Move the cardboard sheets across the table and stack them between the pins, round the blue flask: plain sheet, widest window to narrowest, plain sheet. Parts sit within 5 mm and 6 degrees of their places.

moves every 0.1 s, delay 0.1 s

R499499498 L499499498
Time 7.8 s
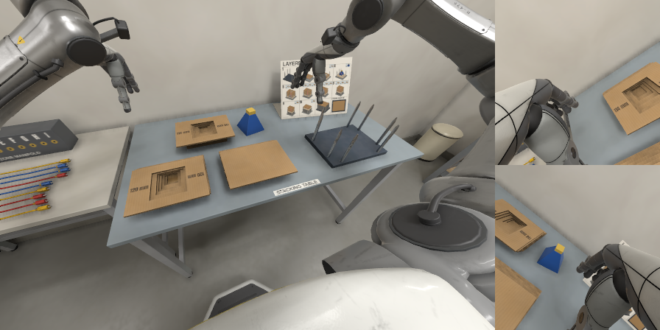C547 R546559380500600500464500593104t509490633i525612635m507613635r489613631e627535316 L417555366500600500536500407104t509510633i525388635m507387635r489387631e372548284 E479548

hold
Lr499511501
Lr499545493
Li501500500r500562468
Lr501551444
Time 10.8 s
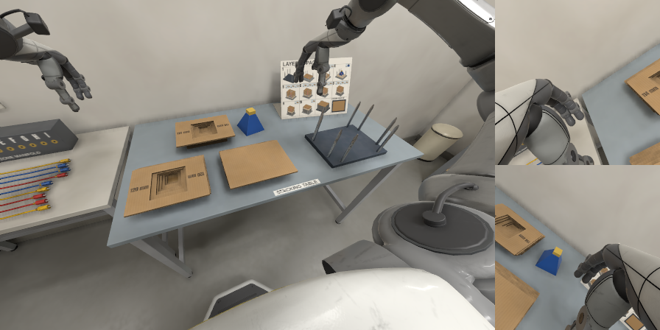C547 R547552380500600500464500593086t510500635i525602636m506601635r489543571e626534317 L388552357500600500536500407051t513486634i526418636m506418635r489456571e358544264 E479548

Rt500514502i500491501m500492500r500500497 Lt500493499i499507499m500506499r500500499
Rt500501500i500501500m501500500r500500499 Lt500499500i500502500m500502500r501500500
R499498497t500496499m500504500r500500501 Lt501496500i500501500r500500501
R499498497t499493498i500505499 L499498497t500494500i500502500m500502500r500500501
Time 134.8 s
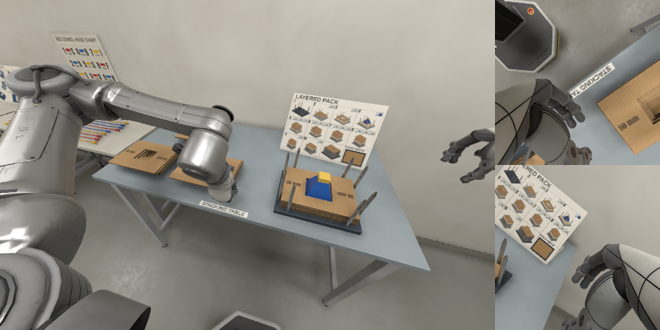C541 R637574329501600508533492594056t513515634i526587635m507587635r489543571e651528214 L483597344527546585513411544038t514477634i526423635m507422635r489457571e402531337 E514541

L449521515495500502500e447504461
L449521514495500501500
L449520515496499501500
L451519514496499502500
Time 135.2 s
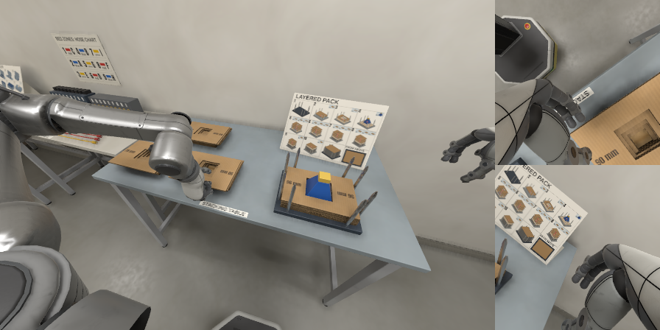C541 R637573329501600508533492594056t513515634i526587635m507587635r489543571e651528214 L461607350526553581515415551038t514477634i526423635m507422635r489457571e379533320 E514541

L457517513496500502500
L467514510497500501500
L482507505
hold
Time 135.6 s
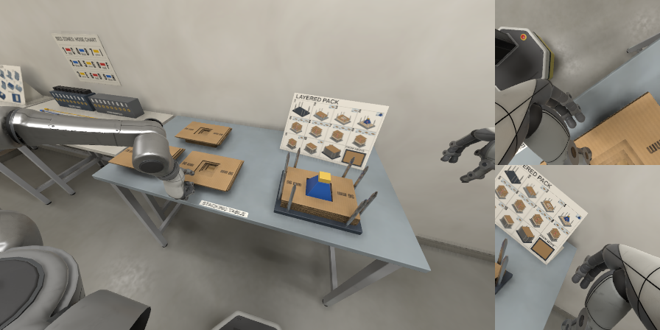C541 R637573329501600508533492594056t513515634i526587635m507587635r489543571e651529214 L445614356524557578516418555038t514477634i526423635m507422635r489457571e367533306 E514541

hold
hold
hold
L502511505t500498500i500502500m500502500
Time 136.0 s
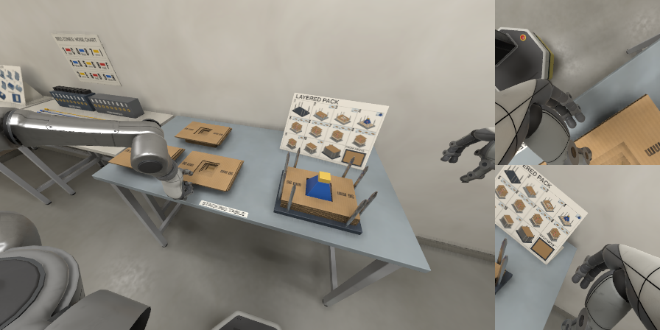C541 R637573329501600508533492594056t513515634i526587635m507587635r489543571e651529214 L445614355524557579517418555038t514477634i526423635m507422635r489457571e366533305 E514541

L504521510t501496500i500504500m500505500
L505524512i500504500e511511518
L504520510t501496500i500504500m500505500
L503514508500500501500i500504500m500505500
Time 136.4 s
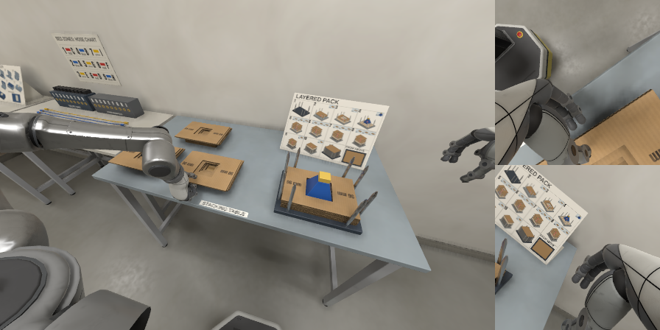C541 R637573329501600508533492594056t513515634i526587635m507587635r489543571e651529214 L447622360524557579517418555030t515473634i526427635m507427635r489457571e369536310 E514541

L502508506t500497500i500505500m500505500
L501503503t500497500i500505500m500505500
Lt500497500i500505500m500505500
Lt500497500i500505500m500505500
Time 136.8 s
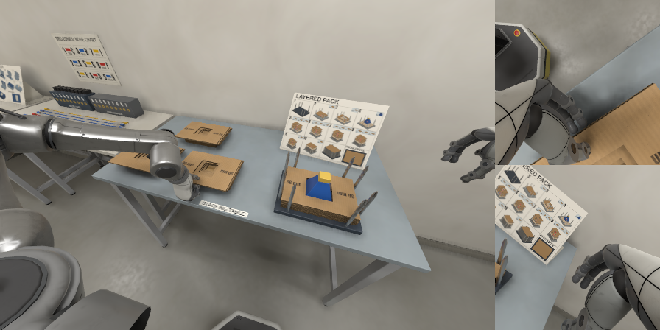C541 R637573329501600508533492594056t513515634i526587635m507587635r489543571e651528214 L448625362524557578517418555020t515469634i526433635m507434635r489457571e372539313 E514541

Lt501497500i500505500m500505500
Lt501496500i500505500m500505500
Li499505500m500505500
Lt501496501i499505500m500505500
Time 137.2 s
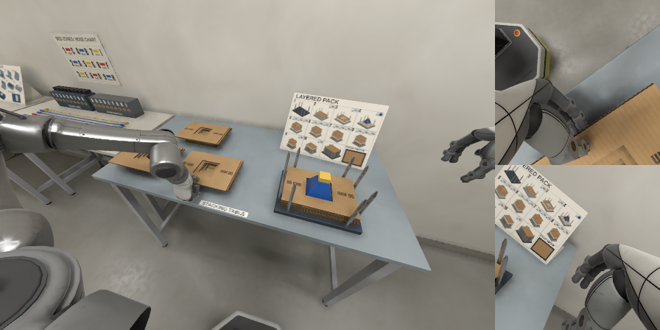C541 R637573329501600508533492594056t513515634i526587635m507587635r489543571e651529214 L448625362524557578517418555010t516466634i526439635m507440636r489457571e372539313 E514541

Lt500501501i500506500m500501500
Lt501492498i499503499m500504498
Lt502483494i498506497m499507496r500500497
Lt503476490i497509495m499510494
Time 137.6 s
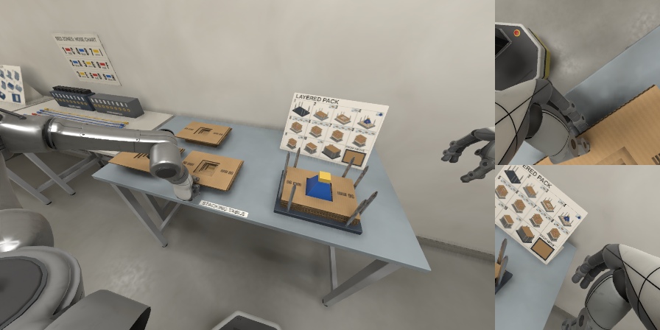C541 R637573329501600508533492594056t513515634i526587635m507587635r489543571e651529214 L448625362524557578517418555007t516465635i526442636m507442636r489457571e372539313 E514541

Lt502478491i498510495r500500497
L499500498t502478492i498512495m499512494r500500497
L498499494504500498500t502479493r500500497
L497497490509500497500t502479493r500500497
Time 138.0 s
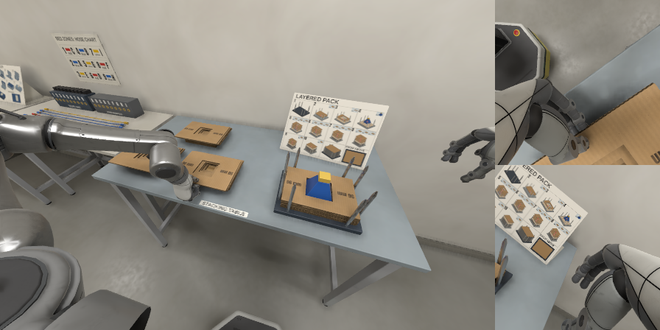C541 R637573329501600508533492594056t513515634i526587635m507587635r489543571e651529214 L448625362524557579517418554004t516463634i526442635m507442635r489457566e371539313 E514541

L497493491514500496500t502478492i497511496r500499497
L498490495516500495500t502478492m499511495r500499497
L499488498517500495500t502477491
L500483499517500495500t502477492i498508497m499509496r500499498
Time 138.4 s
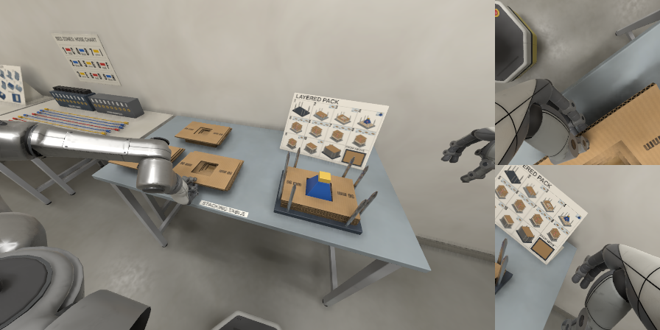C541 R637573329501600508533492594056t513515634i526587635m507587635r489543571e651529214 L447621360527538589511407536002t516463634i525445635m506445634r489456562e368538309 E514541

L501468503512500496500t502477491m500508496
L504454506507500498500t502477491r500499499
L513451506504500499500t501477491m500507497r500498499e503480499
L525456503504500498500t501477491
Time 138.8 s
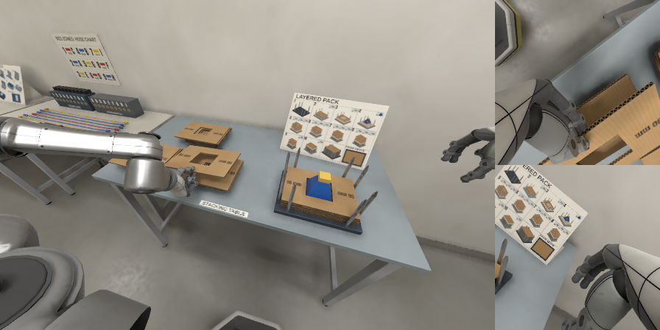C541 R637573329501600508533492594056t513515634i526587635m507587635r489543571e651529214 L448606362528522593507403521002t516463634i525445635m507445634r489455561e365535303 E514541

L538467498505500498500t501477491
L547477493505500498500t501477491
L551481491505500498500t501477491e545508551
L552482490505500498500t501477491e552507551
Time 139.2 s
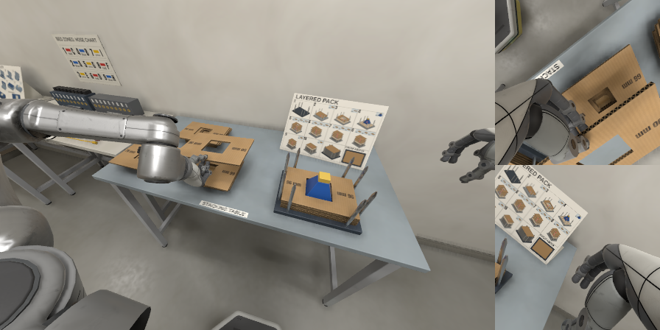C541 R637574330501600508533492594056t513515634i526587635m507587635r489543571e651529214 L465594361529516594504401516002t516463634i525445635m507445634r489453560e373533314 E514541

L552484489505500498500t501477491e558507548
L552485488504500498500t501477491e563506544
L552488487504500499500t501477491m499507497e568506540
L552491485503499499500t501477491e572507535
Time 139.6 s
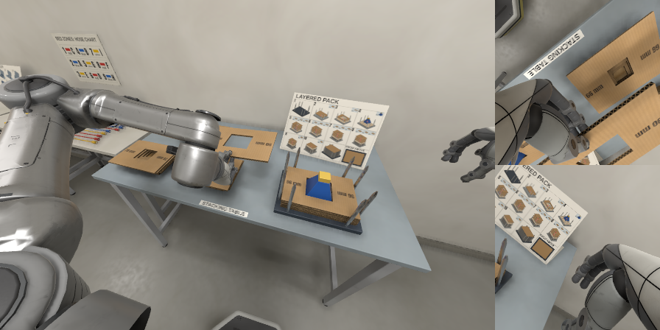C541 R637573329501600508533492594056t513515634i526587635m507587635r489543571e651529214 L487586356529510595502400510002t516463634i525445635m507445634r489453560e397535334 E514541

L553495483502500499500t501477491e573509528
L553498482t501477491e573508520
L551500481501500499500t500477491e572508513
L550501481t500477491e570498506
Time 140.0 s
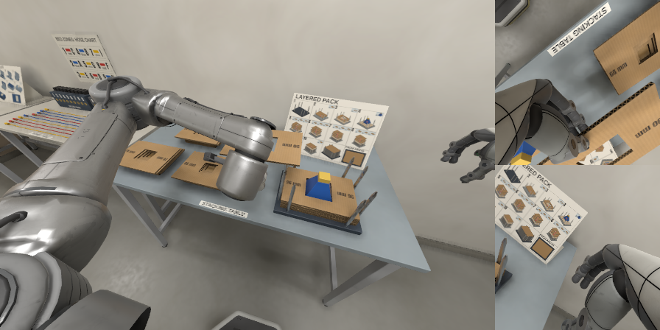C541 R637574329501600508533492594056t513515634i526587635m507587635r489543571e651528214 L510585349529508595501400508002t516463634i525445635m507445635r489453560e427538346 E514541

L550501480t500477491e569488499
L551501480t500477491e568480492
L551501480t500477491e564486488
L550501481t500477491e558489485
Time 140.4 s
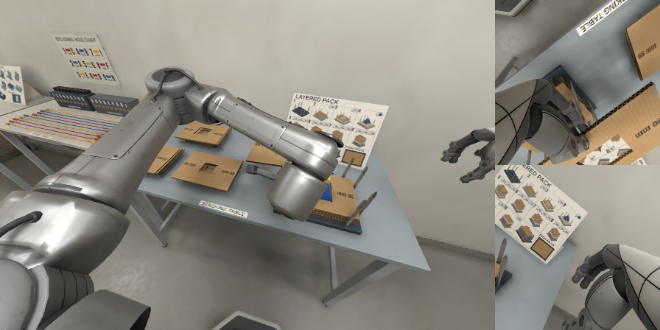C541 R637574329501600508533492594056t513515634i526587635m507587635r489543571e650528214 L532586342528507596501400507002t516463634i525445635m507445635r489453560e458534346 E514541

L550501481501501499500t500477491m499506497e555489482
L549501482t500477491e551495481
L543501483t500477491e542503483
L535500486t500477491e531505486
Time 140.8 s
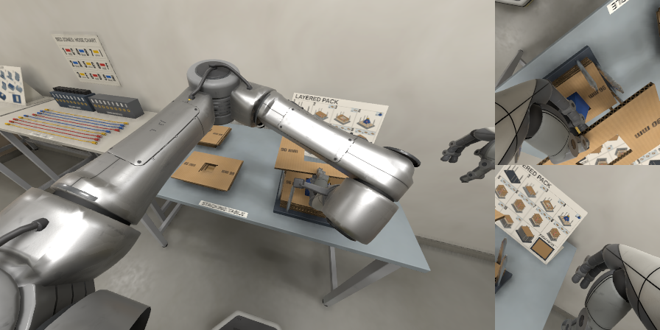C541 R637574329501600508533492594056t513515634i526587635m507587635r489543571e650529214 L554587334528505596501400505002t516463634i525444635m506445634r489453560e482530339 E514541

L519500492t499477491
L505499497t499477491
Lt499477491
L498499500t499477491
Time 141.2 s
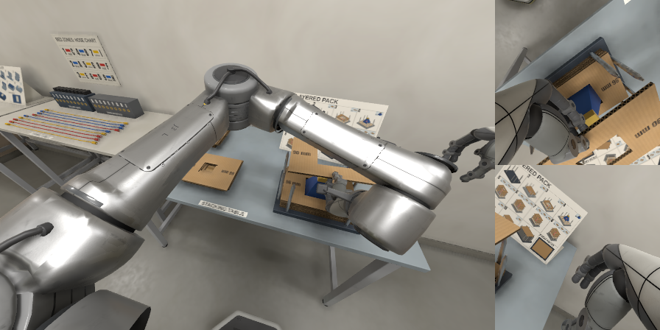C541 R637573329501600508533492594056t513515634i526587635m507587635r489543571e650529214 L561587331529506596500400506002t516463634i525444635m506445634r489453560e491531335 E514541

Lt499477491
L498502499497500503500t499477491
L497505499494500506500t499477491
L497511500494500506500t499476491m500506498
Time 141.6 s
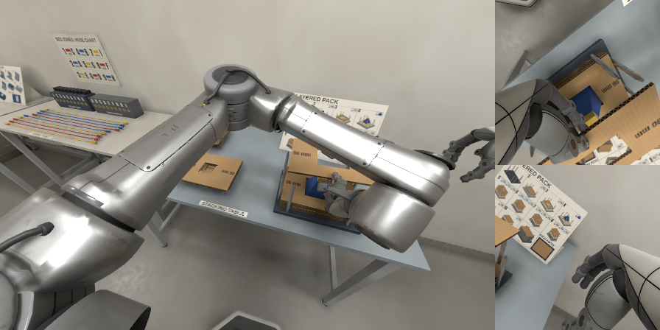C541 R637573329501600508533492594056t513515634i526587635m507587635r489543571e650529214 L561588331529510595503400509002t516463634i525444635m506445634r489453560e490531335 E514541

L498516500496500504500t498476491
L498521499498501502500t498477491
L499524499t498477491
L499527499499500500500t498477491
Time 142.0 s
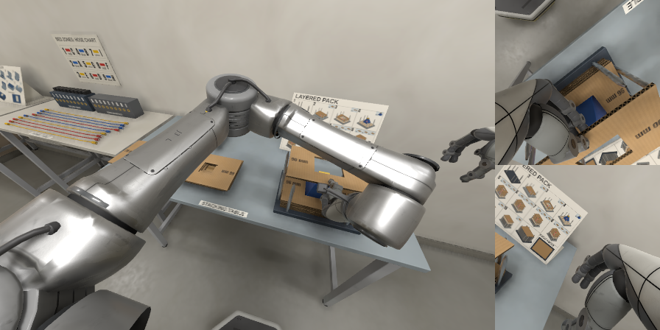C541 R637573329501600508533492594056t513515634i526587635m507587635r489543571e650529214 L561596331529516594509401514002t516462634i525444635m506444635r489453560e490535336 E514541

L498530499498500500500t498477491
L498533499497500501500t498477491
L499534499497500501500t498477491
L499529499t497477491i498507497
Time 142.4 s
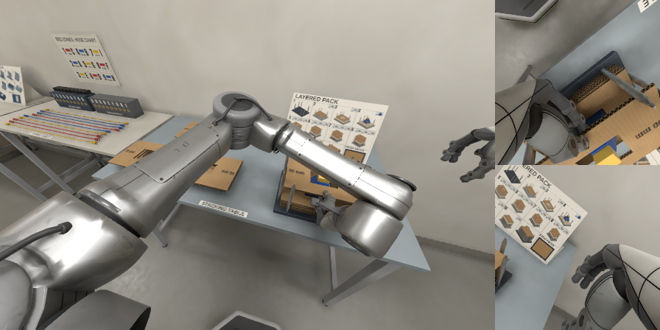C541 R637573329501600508533492594056t513515634i526587635m507587635r489543571e650529214 L561610331528519594510402517002t516462634i525444635m506444635r489453560e492544336 E514541

L498520499499500500500t497477491
L498510498t497477491
Lt497477491i499508497
Lt497477491
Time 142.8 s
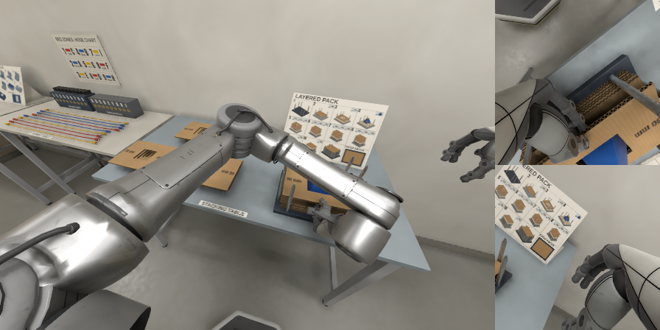C541 R637573329501600508533492594056t513515634i526587635m507587635r489543571e650529214 L561617331528520594510402518002t516462634i525444635m506444635r489453560e492551336 E514541

Lt497477491
L499499500t497477491
Lt497477491i498507497
Lt496477491
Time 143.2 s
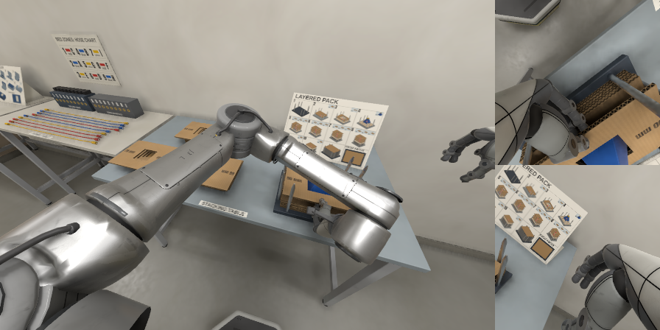C541 R637573329501600508533492594056t513515634i526587635m507587635r489543571e650529214 L561617331528521594510402518002t516462634i526444635m506444635r489453560e492551336 E514541

L498499500t496477491
Lt496477490
Lt496477490
L499499500t496477491
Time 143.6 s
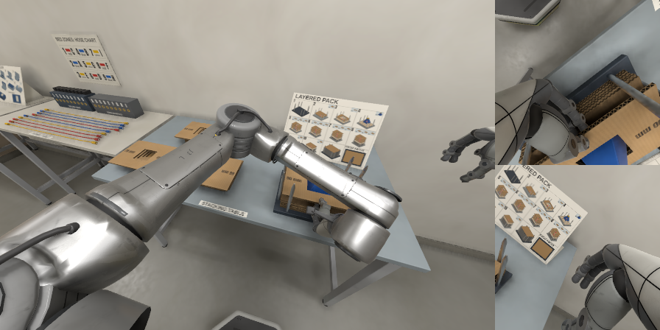C541 R637573329501600508533492594056t513515634i526587635m507587635r489543571e650529214 L561617331528521594510402519002t517462634i526444635m506444635r489453560e492551336 E514541

Lt496478491
L499498500497500500500t498488496i499504498m500504498
L499497500492500501500t500499500i500500501m500501500
L499496500488500502500t500501500i500499500m500499500
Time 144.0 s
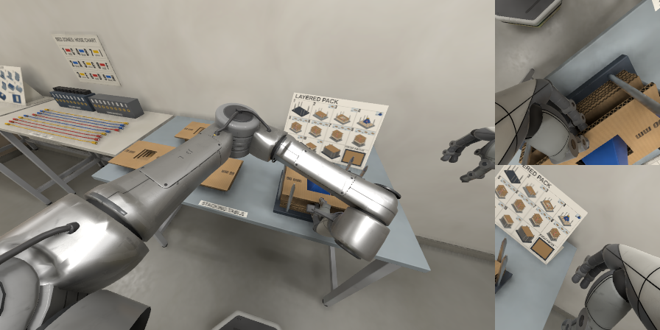C541 R637573329501600508533492594056t513515634i526587635m507587635r489543571e650529214 L560617331528524593511403522003t516463634i526444635m506444635r489453560e491551337 E514541

L499496501487500503500
L499497500486500502500t500500499i500499499m500499499
L499498500486499502500i500499500m500499500
L499499500487499502500t499504500i500495500m500495500
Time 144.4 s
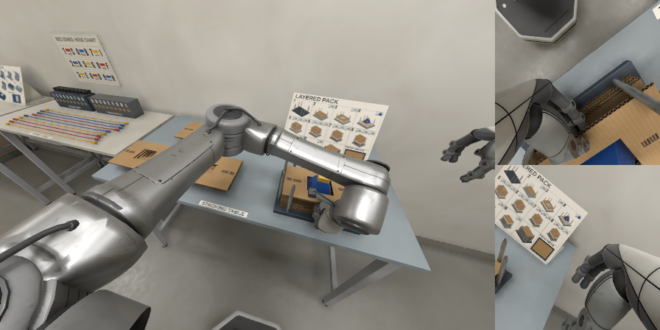C541 R637573329501600508533492594056t513515634i526587635m507587635r489543571e650529214 L560617331526543586514410541006t516464634i526442635m506442635r489453560e486552339 E514541

L499500500487500503500t499508500i500488500m500486500r500502505
L497501496490500502500t498510500i500487500m500485499
L496499490495500501500t498510500i500488500m500487500r500501506
L494498483i500490500m500492500r500501506
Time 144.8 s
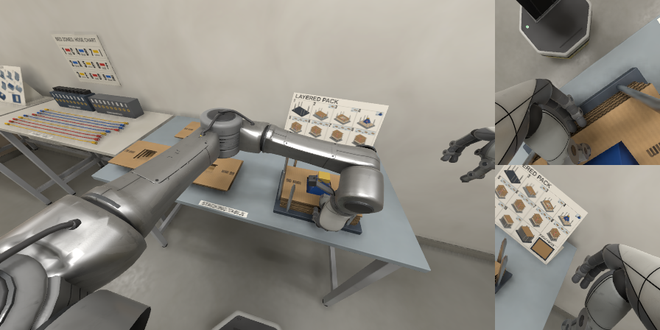C541 R637573329501600508533492594056t513515634i526587635m507587635r489543571e650528214 L560618330524557578517418555029t515473634i526429635m506428635r489455565e482555341 E514541

L491497476i500495500r500501505e505497498
L480495478499500500500t500500501r500501503e494495503
L464492488498500500500t500498500r500501502
L451492500497500501500
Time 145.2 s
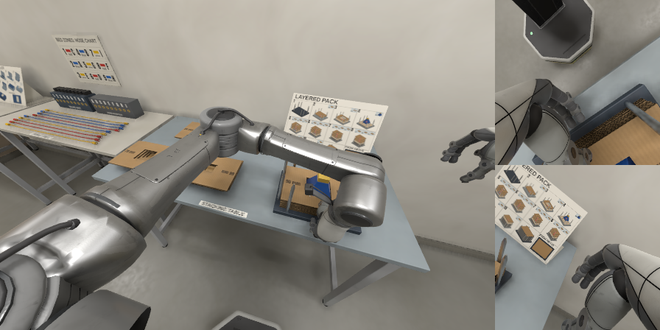C541 R637574329501600508533492594056t513515634i526587635m507587635r489543571e650529214 L554617322524558577517419556039t514478634i526423635m506422635r489456571e482554341 E514541

L446493510t500499500
L446494515
L447495517
L448496518
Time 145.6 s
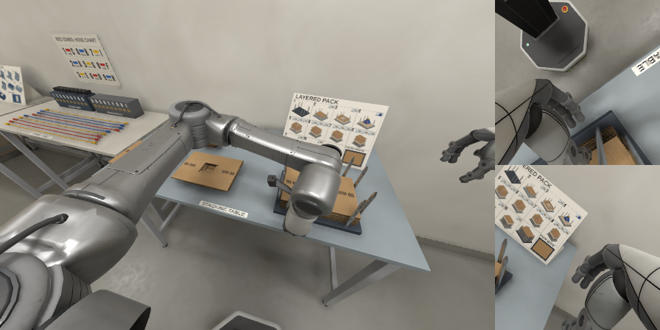C541 R637574329501600508533492594056t513515634i526587635m507587635r489543571e651529214 L533614326525560576518420557038t514476634i526423635m506422635r489457571e463552347 E514541

L448496521
L449496524
L451497528
L454498531e440491490
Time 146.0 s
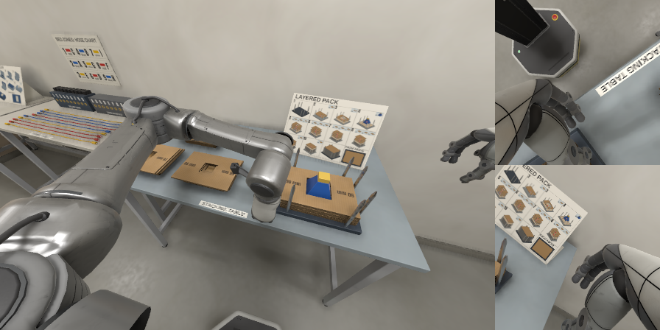C541 R637574329501600508533492594056t513515634i526587635m507587635r489543571e651529214 L511613336524560576518420558038t514476634i526423635m506422635r489457571e437550348 E514541

L457498533e442491487
Re501502503 L459498536e447492483
L461499539
L463500540
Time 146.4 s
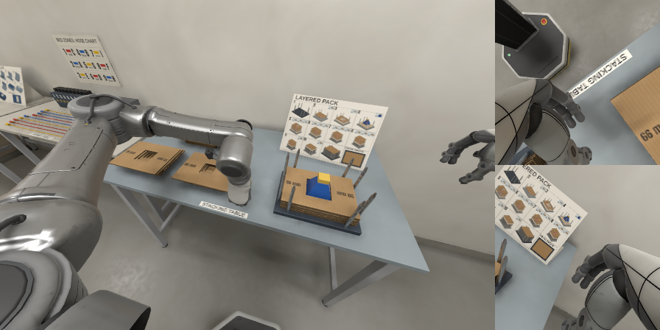C541 R637574329501600508533492594056t513515634i526587635m507587635r489543571e651528214 L494613351524560576518420558038t514476634i526423635m506422635r489457571e412546343 E514541

L464498541
L463499540
L463499540
L463500541
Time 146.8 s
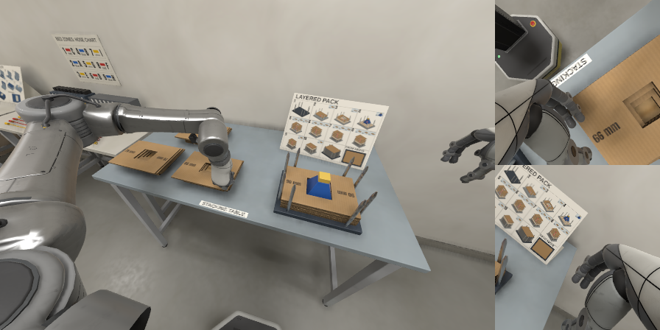C541 R637574329501600508533492594056t513515634i526587635m507587635r489543571e651529214 L479612368524561576518420558038t514476634i526423635m506422635r489457572e396544335 E514541

L464499541
L464499541e484497488
L464499540
L464499540
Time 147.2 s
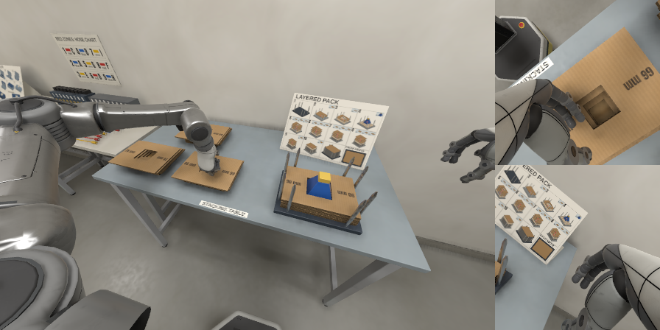C541 R637574329501600508533492594056t513515634i526587635m507587635r489543571e651528214 L464612386524561576518421558038t514476634i526423635m506422635r489457572e386543328 E514541

L464499540
L464499540
L464499540
L465499541
